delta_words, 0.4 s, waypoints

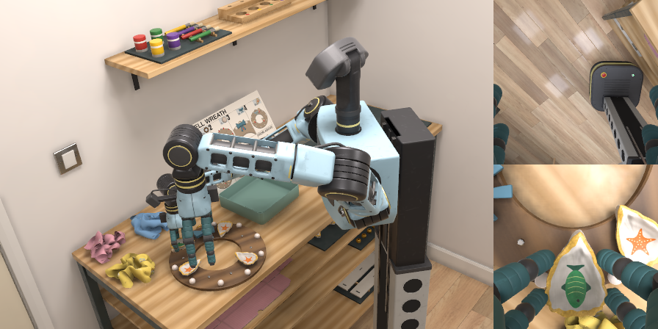R -335 1155 1419, 1 100 0, 8 0 -100, 31, tips 19 -23 130, 19 24 130, -19 31 131, -19 -32 131. L -169 718 886, 0 100 0, -9 0 100, 112, tips 19 66 131, 19 -66 131, -19 -66 131, -19 66 131. Base. Camera 1242, -5 53 85, 99 10 0

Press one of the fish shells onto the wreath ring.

R left 4 down 23 near 6 ccw 2 tipleft 1 close 15t500501499i500496499m500491499r500510498 L right 1 B500500500
